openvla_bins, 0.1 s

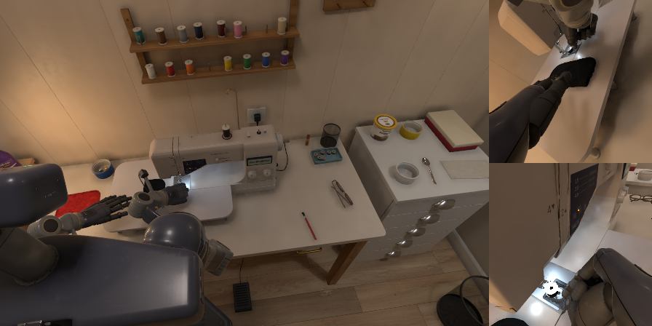R -272 108 1117, -16 7 99, 95 -27 17, 0, tips 21 44 80, 17 48 125, 6 44 74, -10 40 66, -22 38 60. L -494 226 1015, 9 51 86, -60 71 -36, 29, tips 56 -104 74, 27 -144 97, 4 -153 101, -18 -145 98, -40 -123 85. Base. Camera 1749, -4 -64 -77

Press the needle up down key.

128 128 128 128 128 128 0 128 128 128 128 128 128 128 128 128 128 128 128 128 128 128 128 128 128 128 128 128 78 128 128 128 128 128 128 128 128 128 128 128 128 128 128 128 128 128 128
